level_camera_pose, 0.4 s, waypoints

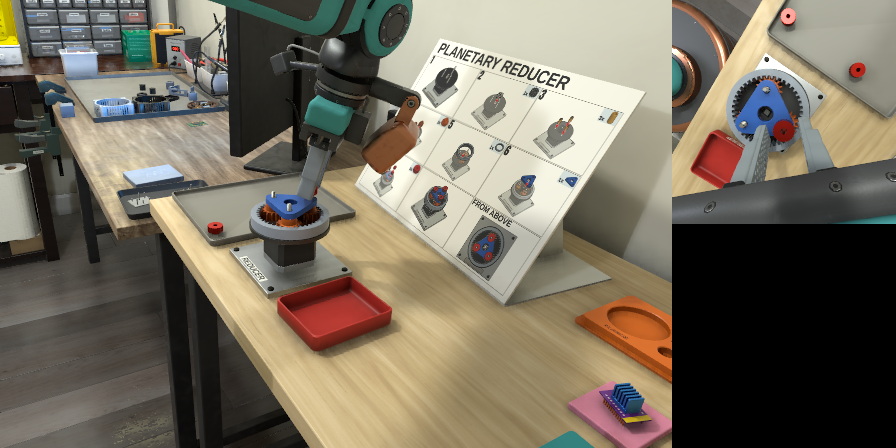R -19 276 693, -25 97 5, 21 1 98, 32. Camera 394, 2 43 90, 100 -5 0
R495569423475597505521501598032

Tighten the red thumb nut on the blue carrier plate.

R495570423500600500491500600032
